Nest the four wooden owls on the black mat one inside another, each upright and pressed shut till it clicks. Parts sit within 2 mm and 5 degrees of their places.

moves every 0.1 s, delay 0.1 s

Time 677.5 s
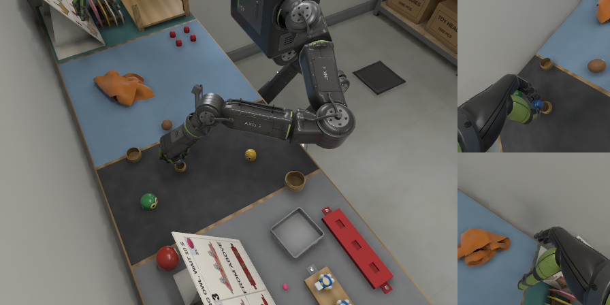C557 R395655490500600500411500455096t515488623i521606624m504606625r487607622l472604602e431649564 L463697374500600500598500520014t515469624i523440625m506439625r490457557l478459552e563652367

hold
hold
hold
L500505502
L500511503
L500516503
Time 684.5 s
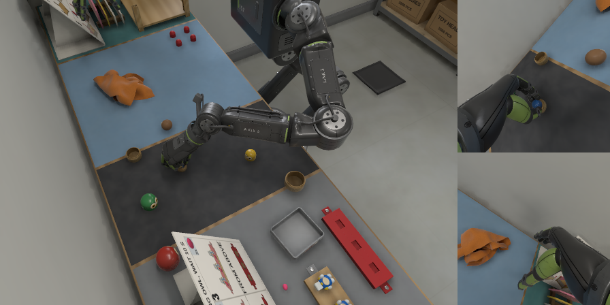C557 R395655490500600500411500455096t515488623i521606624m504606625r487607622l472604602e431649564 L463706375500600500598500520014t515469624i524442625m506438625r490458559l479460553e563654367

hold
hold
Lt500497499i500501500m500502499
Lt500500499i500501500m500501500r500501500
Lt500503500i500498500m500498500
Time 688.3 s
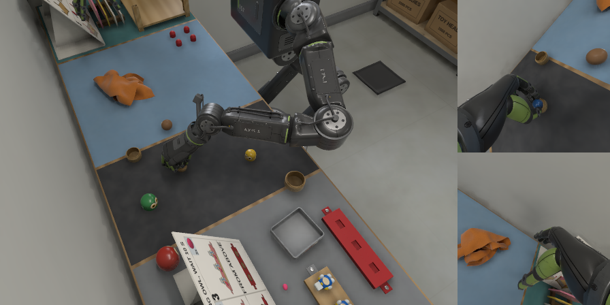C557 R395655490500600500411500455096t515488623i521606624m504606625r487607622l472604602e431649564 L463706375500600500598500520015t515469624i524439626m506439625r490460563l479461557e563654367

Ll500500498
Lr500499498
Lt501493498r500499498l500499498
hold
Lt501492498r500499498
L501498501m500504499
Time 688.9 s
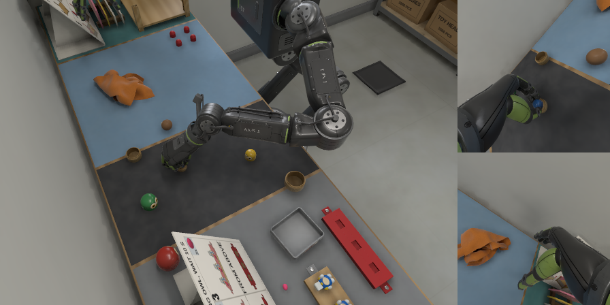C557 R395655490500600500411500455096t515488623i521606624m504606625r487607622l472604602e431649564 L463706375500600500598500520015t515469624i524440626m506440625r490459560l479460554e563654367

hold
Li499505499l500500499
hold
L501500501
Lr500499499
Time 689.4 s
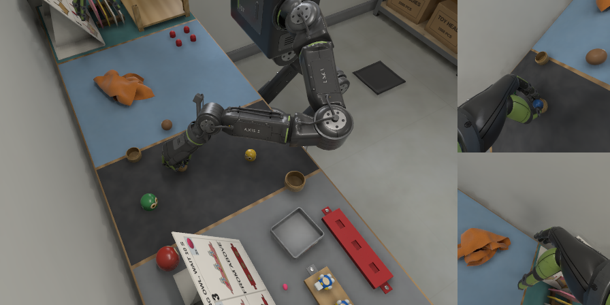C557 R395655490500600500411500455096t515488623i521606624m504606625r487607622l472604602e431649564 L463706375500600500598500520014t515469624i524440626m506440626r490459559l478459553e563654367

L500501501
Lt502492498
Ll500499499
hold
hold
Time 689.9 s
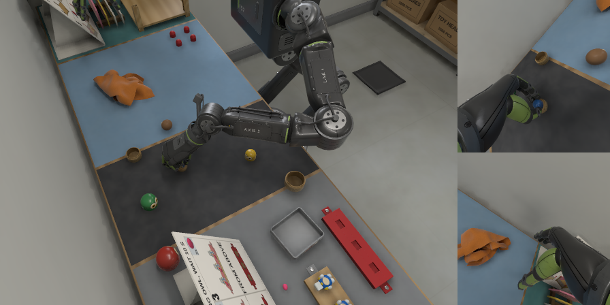C557 R395655490500600500411500455096t515488623i521606624m504606625r487607622l472604602e431649563 L463706375500600500598500520014t515470624i524441626m506440625r490458558l478459553e563655367

Lt501496499i500502499m500502499
Lt499500500i500501500m500500501l500501501
Lt500502500i500498500m500498500
Lt500504500i500495500m500495500
Lt500509500i500487499m500488499r500500502l500500502
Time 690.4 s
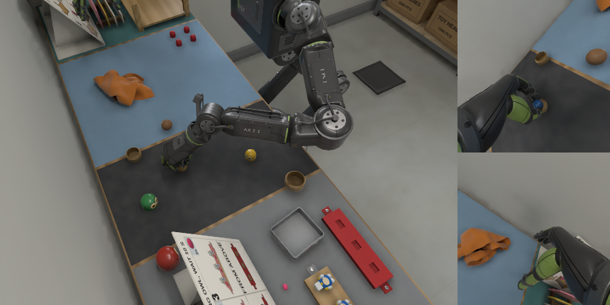C557 R395655490500600500411500455096t515488623i521606624m504606625r487607622l472604602e431649563 L463706375500600500598500520017t515471624i524440626m506439626r490458558l478459553e563655367

Lt500510500m500490500r500500503l501502503
Lt500510500i500493500r500500504l501502503
Lt500502500i500499500m500499500r500502505l501501503
L501493500t500497500
L501484500r500502503l500500502
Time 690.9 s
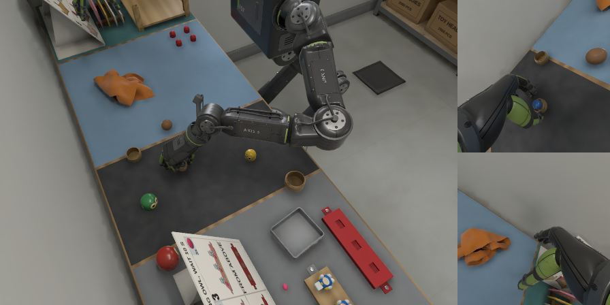C557 R395655490500600500411500455096t515488623i521606624m504606625r487607622l472604602e431649563 L463706375500600500598500520038t515481624i524428626m506429625r490459563l479461557e563655367

L500483500r500500502l500500502
L500491501
Ll500500502
hold
hold
L501503501t500497500i500502500m500501500l501500500
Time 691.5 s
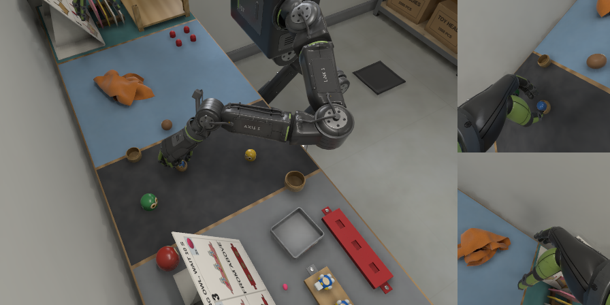C557 R395655490500600500411500455096t515488623i521606624m504606625r487607622l472604602e431649564 L463702375500600500598500520034t515478624i524429625m506429625r490459566l478461560e563653367

L502507501t500493499i499504499m500503499r500500498l501499498
L501508501t500498500i500501500m500501500r500501500l501500500
L500507500r500500501
L500505501l500500501
L500503501
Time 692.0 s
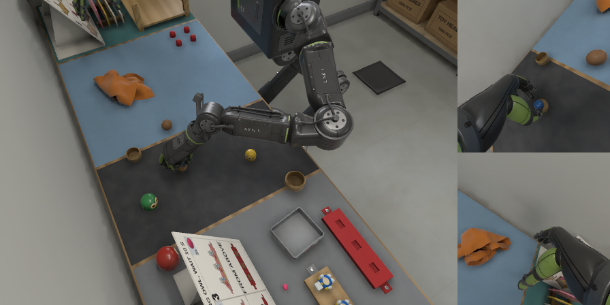C557 R395655490500600500411500455096t515488623i521606624m504606625r487607622l472604602e431649564 L463705375500600500598500520029t515474624i524431625m506431625r490460566l479461560e563654367

Lt500501500
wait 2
Lt500495500i500505500m500505500
hold
Li500505500m500505500
Lt500496500i500505500m500505500
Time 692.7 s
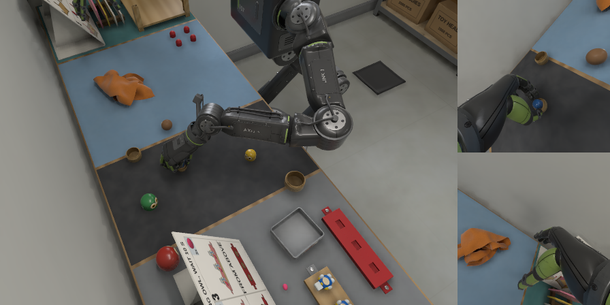C557 R395655490500600500411500455096t515488623i521606624m504606625r487607622l472604602e431649564 L463706375500600500598500520023t515472624i524434625m506434625r490459566l479461560e563655367

Lt500496500i500505500m500505500
Lt500496500i500505500m500505500
Lt500500499i500506500m500499500
Lt500496499i499502499m500502499r500500499
Lt501491497i499503498m500503498r500500497l500500498
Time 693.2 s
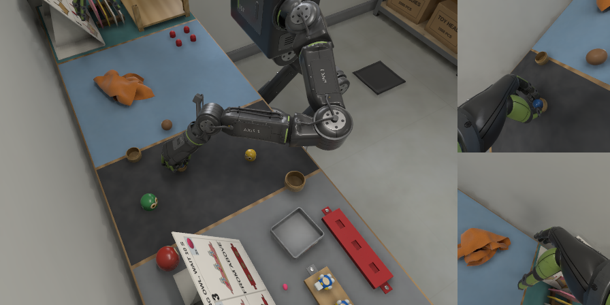C557 R395655490500600500411500455096t515488623i521606624m504606625r487607622l472604602e431649564 L463706375500600500598500520016t515470625i524439626m506438626r490459566l479461560e563655367

Lt501493499i499501499m500503499
Lt501495499r500500497l500500497
Li500503499r500500497
Ll500500498
Lr499499498l500499498
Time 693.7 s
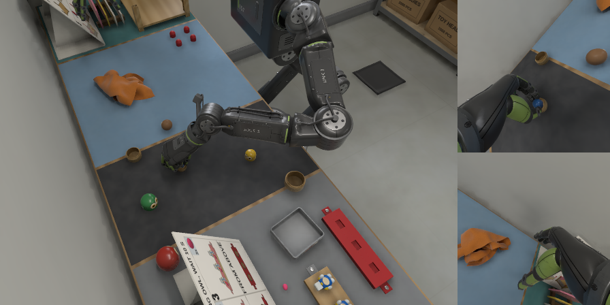C557 R395655490500600500411500455096t515488623i521606624m504606625r487607622l472604602e431649564 L463706375500600500598500520015t515469624i524439626m506438625r490459562l479461557e563655367

hold
hold
L501497501
hold
L501497502
L501499502
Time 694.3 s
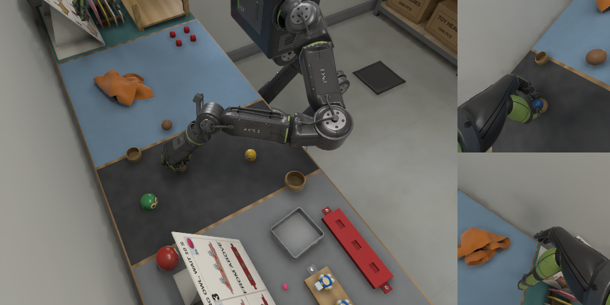C557 R395655490500600500411500455096t515488623i521606624m504606625r487607622l472604602e431649564 L463706375500600500598500520015t515469624i524439625m506439625r490459561l478460555e563655367

L500500501
L500501501
hold
hold
Lt501494499r500500499l501500499
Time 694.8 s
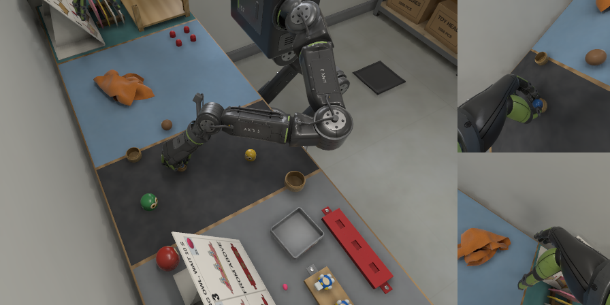C557 R395655490500600500411500455096t515488623i521606624m504606625r487607622l472604602e431649564 L463706375500600500598500520015t515469624i524439625m506439625r490459561l478460555e563655367

L501500501t501493498m500502499
Lt501492498i499503499r500499498l500499498
Lr500499498
L501500501t500497499i499502500m500501500r500500499
Lt500501500i500501500m500501500r500501501l500501501
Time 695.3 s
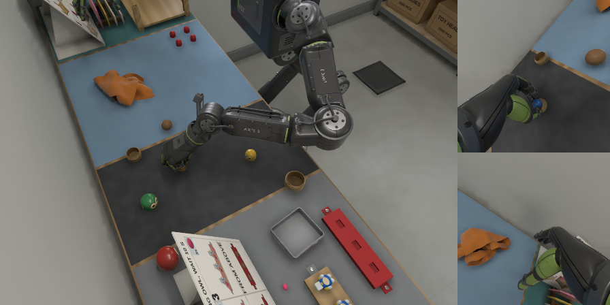C557 R395655490500600500411500455096t515488623i521606624m504606625r487607622l472604602e431649564 L463706375500600500598500520014t515469624i524439625m506439624r490458558l478459553e563655367

Lt500503500i500498500m500498500
Lt500504500i501496499m500496500
Lt500508500i500490500m500490501r500500502l501500502
Lm500488501r500500503l501501503
Lt500504500m500489501r500500504l501501504
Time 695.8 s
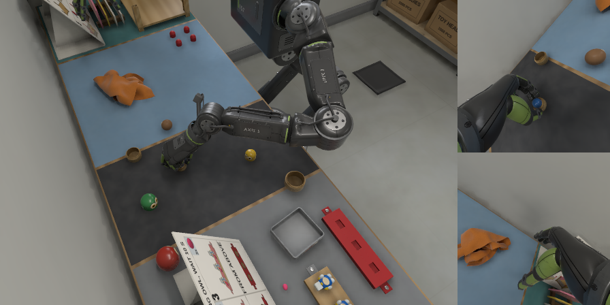C557 R395655490500600500411500455096t515488623i521606624m504606625r487607622l472604602e431649563 L463706375500600500598500520027t515475624i524433625m506434624r490459560l478460555e563655367

Lm500493501
L500494500m500500501r500500502
L501485500m500503500r500500502l500500502
L501483500
L501490500
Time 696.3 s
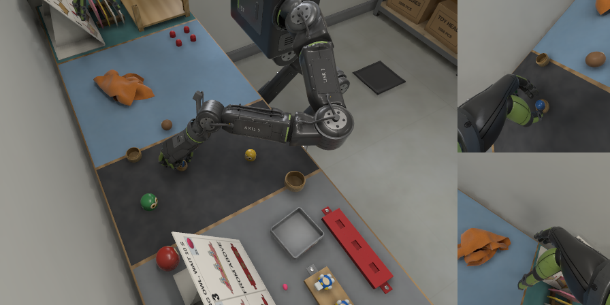C557 R395655490500600500411500455096t515488623i521606624m504606625r487607622l472604602e431649564 L463703375500600500598500520034t515477624i524429625m506428625r490459565l479461559e563654367

Lr500501501
hold
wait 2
L505493502500502500500t500506500i500494500m500494500
L512488503500504500500t500509500i500491500m500491500
L525487505500507500500
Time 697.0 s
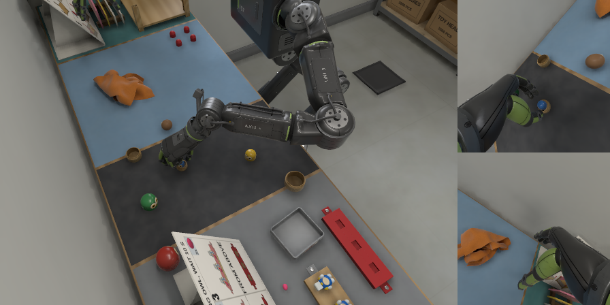C557 R395655490500600500411500455096t515488623i521606624m504606625r487607622l472604602e431649564 L464701375500600500598500519035t515478624i524428625m506428625r490460566l479461560e564653367

L536489508500509500500
L545492509500509500500
L550495510500510500500
L550497511500510500500
L549498511501510499500
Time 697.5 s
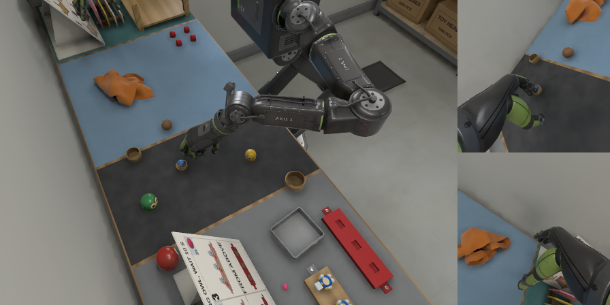C557 R396655490500600500411500455096t515488623i521606624m504606625r487607622l472604602e431649564 L484696379500600499600500504051t515486624i524420625m506420625r490460566l479461560e584641370

L550500509501510499500
L551501507501509500500e540466529
L547504507500509500500e533474528
L540507507500509500500
L526510506501509500500
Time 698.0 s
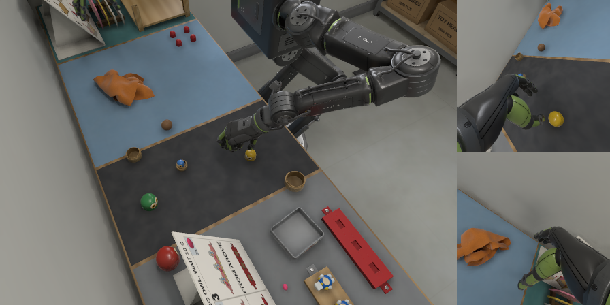C557 R396655490500600500411500455096t515488623i521606624m504606625r487607622l472604602e431649563 L511697384500600499599500486051t515486624i524420625m506420625r490460566l479461560e605623384

L513511504501507499500
L504508502500504499500
L500504501
hold
L500500501
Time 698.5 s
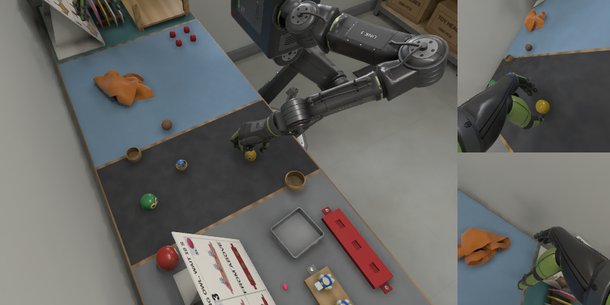C557 R396655490500600500411500455096t515488623i521606624m504606625r487607622l472604602e431649563 L518701386500600500597500476051t515486624i524420625m506420625r490460566l479461560e608621387

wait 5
L500500500
hold
hold
hold
L499503500t500496500i499501500m500501500
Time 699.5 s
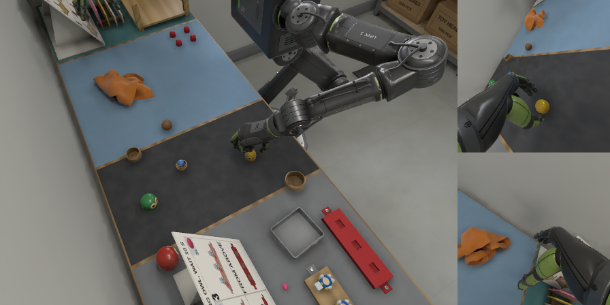C557 R396655490500600500411500455096t515488623i521606624m504606625r487607622l472604602e431649563 L518702386500600500597500476051t515486624i524420625m506420625r490460566l479461560e608621386

L499508499t500491500i499504500m500503500r500499498l500500498
L499513499t500497500i500501500m500501500r500499500l501500500
L499514500t500494500i500503500m500503500r500500498l500500499
L499510500t500503500i501500500m500501500r500500501l500500501
L499505500t500503500
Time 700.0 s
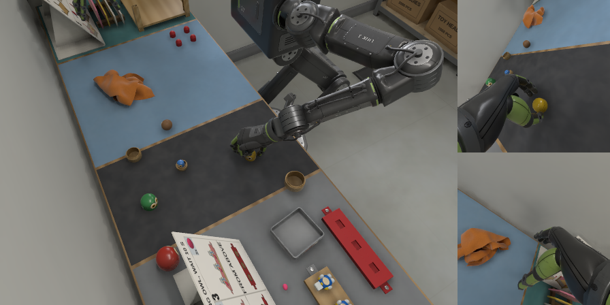C557 R396655490500600500411500455096t515488623i521606624m504606625r487607622l472604602e431649563 L517707385500600500597500476044t515481624i524422625m506422625r490459565l479461559e605623384

L500502500
hold
Li499500500
hold
Lt500495500i500505500m500505500
Li500505500
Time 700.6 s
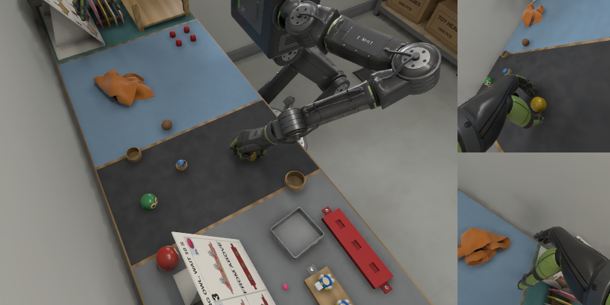C557 R396655490500600500411500455096t515488623i521606624m504606625r487607622l472604602e431649563 L517709385500600500597500476045t515483624i523423625m506423625r490460566l478461560e605623383

Li500505500m500505500
Lt500496500i500505500m500505500
Lt500496500i500505500m500505500
Lt500496500i500505500m500505500
Lt500496500i500505500m500505500
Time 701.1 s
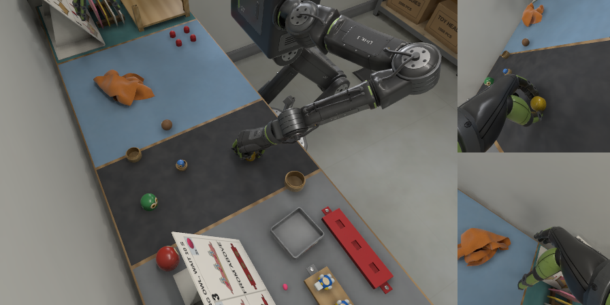C557 R396655490500600500411500455096t515488623i521606624m504606625r487607622l472604602e431649563 L517709385500600500597500476031t515477624i524431625m506431625r490460566l478461560e605623383

Lt500501500i500501500m500505500
Lt500496499i500502499m500501499
Lt501488497i499505498m500503498r500500498l501500498
Lt502479495i499509498m500506497r500500497
Lt502479494i499510497m500508497l501500497
L500498501m500509497r500500497l501500497
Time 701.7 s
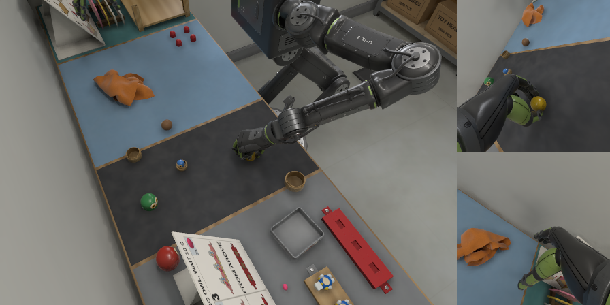C557 R396655490500600500411500455096t515488623i521606624m504606625r487607622l472604602e431649563 L517709385500600500597500476027t515475624i524432625m506434625r490460564l479461558e605623383

L499495501i498512497r500500497
L499490501t502481495m499509497l500500498
L500484501r500500497l500500498
L500480500
L500486500r500499497l500499498
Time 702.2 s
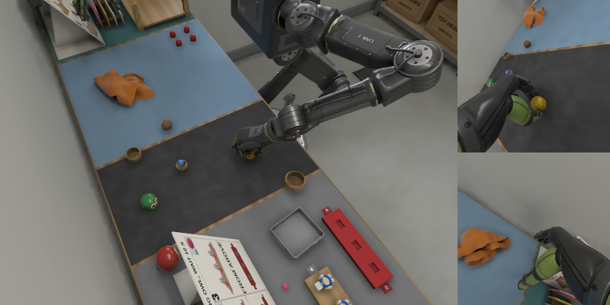C557 R396655490500600500411500455096t515488623i521606624m504606625r487607622l472604602e431649563 L517705385500600500597500476026t515474624i524433625m506434625r490460560l479461555e606622385

hold
L500499501
Lr500499498l500499498
L499498501
L496493500500498500500
L491488499500496500500r499499499l500499499
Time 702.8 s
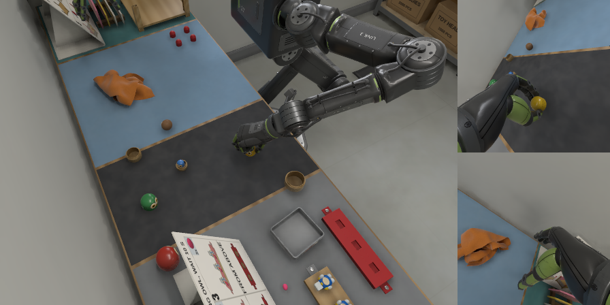C557 R396655490500600500411500455096t515488623i521606624m504606625r487607622l472604602e431649563 L517702385500600500597500476026t515475624i524433625m506434625r490458557l478459551e607622386

L479487497500494500500
L467487495500492500500
L458489493500490500500
L452491493500490500500
L451493493500490500500
